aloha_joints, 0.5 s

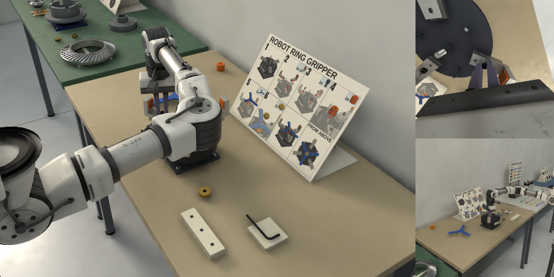R joints 2 92 -86 86 92 -93 17, 673 382 132, 1 1 -100, -92 39 -1, 12. Torso joints 680. Base. Camera 276 -556 796, 41 68 -61, 86 -51 1
[0.026, 1.613, -1.502, 1.495, 1.597, -1.628, 0.299, 0.11, 0.680, 0.000, 0.000, 0.000]

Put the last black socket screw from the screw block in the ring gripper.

[0.026, 1.627, -1.522, 1.492, 1.615, -1.616, 1.519, 0.00, 0.679, 0.000, 0.000, 0.000]
